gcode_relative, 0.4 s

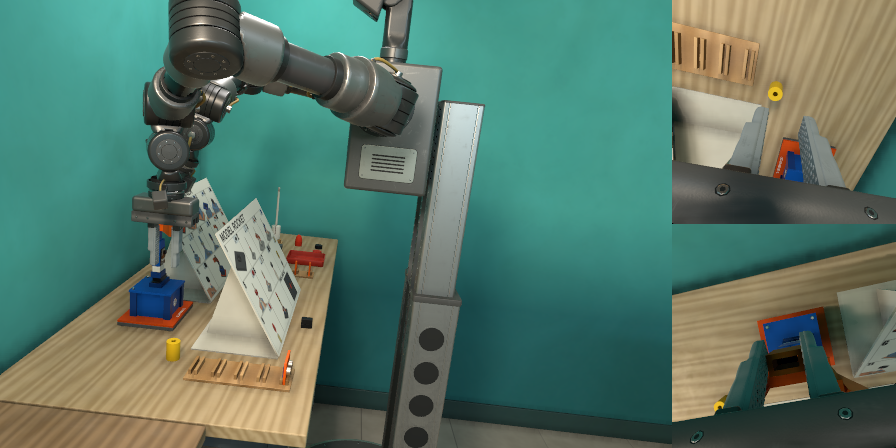R 562 111 264, 42 1 -91, 1 -100 0, 29. L 453 344 229, 0 0 -100, 100 0 0, 28. Base. Camera 120 1257 546, 2 -97 -23, -99 -4 10

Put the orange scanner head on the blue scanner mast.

T1 G91 G1 X0.0 Y0.7 Z-4.5 A0.0 B0.0 C0.0 S1.1
